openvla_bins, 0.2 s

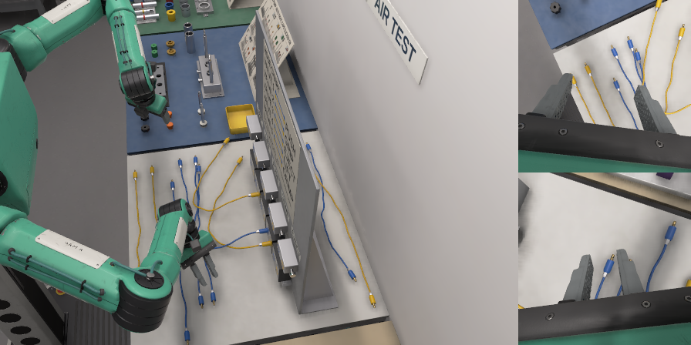R -141 290 1370, 38 86 34, -75 50 -43, 29. L -322 -177 1525, 4 31 95, 92 36 -15, 75. Base. Camera 1355, 0 -65 -76

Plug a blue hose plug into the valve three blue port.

118 141 120 128 146 148 68 134 137 155 137 118 107 151 128 128 128
